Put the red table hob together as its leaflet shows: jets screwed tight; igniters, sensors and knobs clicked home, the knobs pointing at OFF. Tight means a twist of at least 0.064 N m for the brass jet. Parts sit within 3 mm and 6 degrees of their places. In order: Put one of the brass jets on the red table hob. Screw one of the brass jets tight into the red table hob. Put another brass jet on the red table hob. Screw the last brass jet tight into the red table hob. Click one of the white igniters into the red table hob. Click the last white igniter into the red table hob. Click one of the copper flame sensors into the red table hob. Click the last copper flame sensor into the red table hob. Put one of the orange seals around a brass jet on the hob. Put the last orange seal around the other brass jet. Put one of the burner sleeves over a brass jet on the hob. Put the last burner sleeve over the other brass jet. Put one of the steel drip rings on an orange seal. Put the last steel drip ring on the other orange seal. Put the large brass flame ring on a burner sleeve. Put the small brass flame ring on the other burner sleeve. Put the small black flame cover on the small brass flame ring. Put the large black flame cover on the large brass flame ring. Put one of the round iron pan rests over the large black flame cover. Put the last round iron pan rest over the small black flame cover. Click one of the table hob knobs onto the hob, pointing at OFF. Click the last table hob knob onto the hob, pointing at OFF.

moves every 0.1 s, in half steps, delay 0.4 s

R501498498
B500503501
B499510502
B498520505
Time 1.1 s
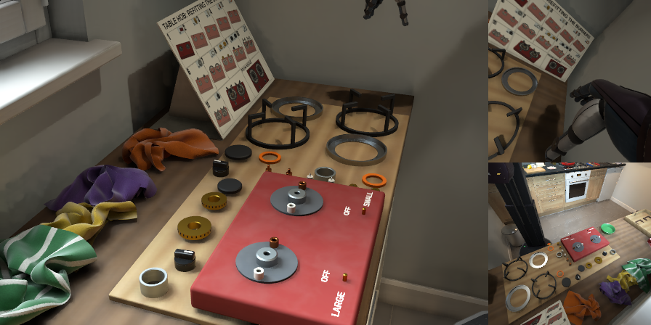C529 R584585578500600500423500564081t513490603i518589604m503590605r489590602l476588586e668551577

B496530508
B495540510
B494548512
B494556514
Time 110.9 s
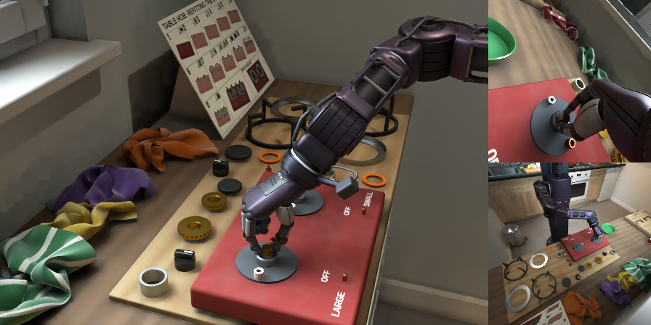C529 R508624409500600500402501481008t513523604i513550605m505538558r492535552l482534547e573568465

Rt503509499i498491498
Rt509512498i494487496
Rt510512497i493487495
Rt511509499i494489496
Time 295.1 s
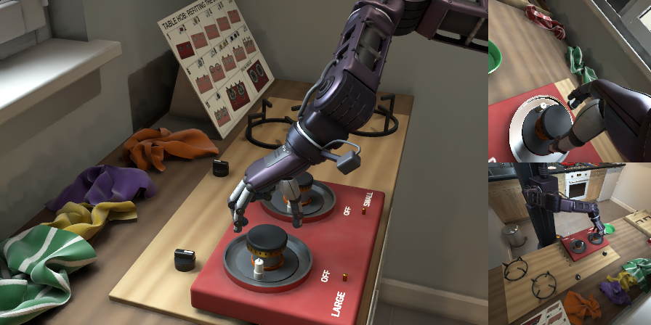C529 R508613409500600500400500493065t513496605i518583605m505565601r492534555l482532550e560550470

Rm500500497
R503498499
R502492507m500500499
R505486518t500509501i500495501
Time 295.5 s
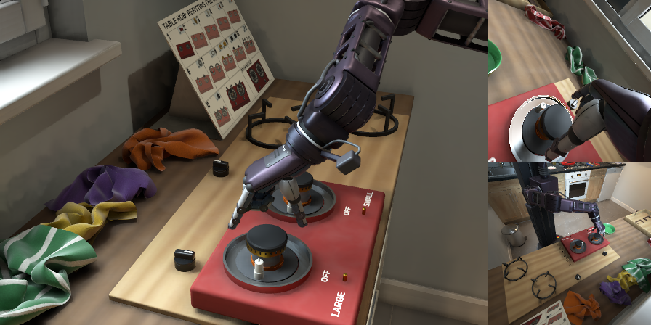C529 R508613409500600500400500493061t512490603i513589604m505537565r492534555l482532550e560550470

R509486545499498502500t500516501i500489501e511482544
R514492569499496502500t500515501i500489501e517484566
R518496594499494504500t500506501i500492501e526488590
R521496605499494504500t500506500i500491500m500500499e535492601
R522496614499492504500t500503500i500495500m500499500
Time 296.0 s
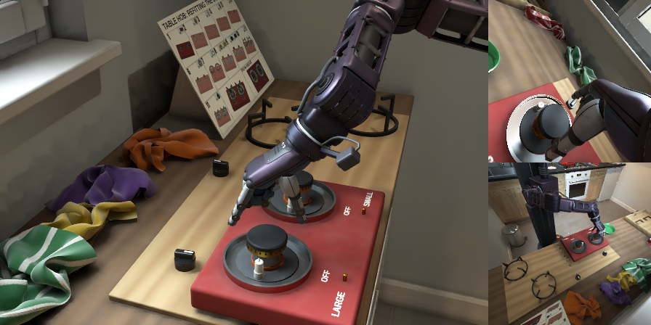C529 R508612411500600500400500494058t513491604i513588604m505537563r492534555l482532550e561549471

R521494618499492504500t500502499m500499500
R520496620498490506500t500503500i500496500m500500501
R521500618498490506500t500511499i500487499m500500498r500500498l500501498e569514600
R522502614500490506500t500503500i500495500m500501500r499500500l500501500e574514591
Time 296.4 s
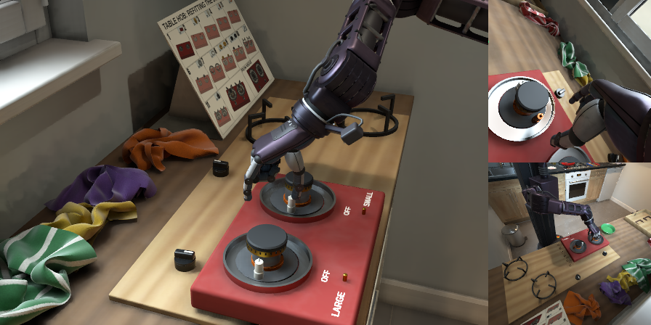C529 R511611427497600499401497490038t513505605i513575606m505537562r492534555l482532550e566546488

R522504610500490506500t500497500i500504500r500500501e578518584
R518506609498490506500l500500501e582530579
R517508610498488506500e582542570
R519508611498488506500
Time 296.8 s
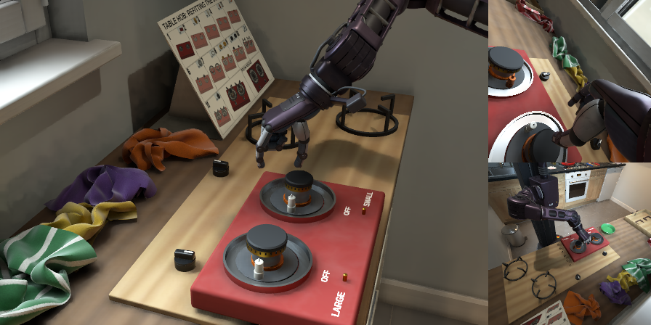C529 R515611451493600498402493484029t513510605i513567605m505536562r492534555l482533550e578548509

R522508614499490508500e589546556
R524508615499490508500
R522506614500490506500
R522506614498488506500
